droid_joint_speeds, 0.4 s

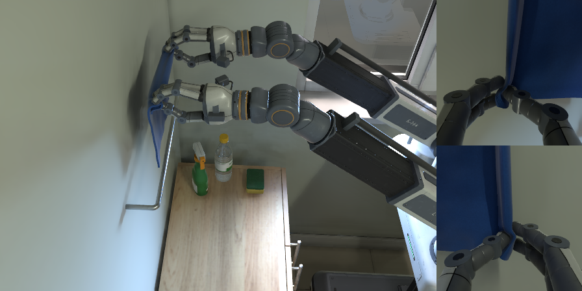R joints -12 125 232 -12 -41 10, 816 -46 735, 99 7 -10, 10 0 100, 0, tips 0 -7 145, 12 8 149, -12 9 147. L joints -1 126 223 5 -41 -4, 815 146 735, 99 -7 -9, -9 0 -100, 0, tips 0 1 144, 12 -14 149, -12 -19 145. Torso joints 674. Camera 662 845 1360, 4 -69 -73, -100 -6 0

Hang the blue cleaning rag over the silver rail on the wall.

[0.03, -0.06, 0.069, 0.02, 0.07, -0.01, 1.00, 0.000, 0.000, 0.000, 0.000, 0.000, 0.000, 0.000, 0.000, 0.000, 0.01, -0.07, 0.071, 0.03, 0.06, -0.02, 1.00, 0.000, 0.000, 0.000, 0.000, 0.000, 0.000, 0.000, 0.000, 0.000, 0.000]
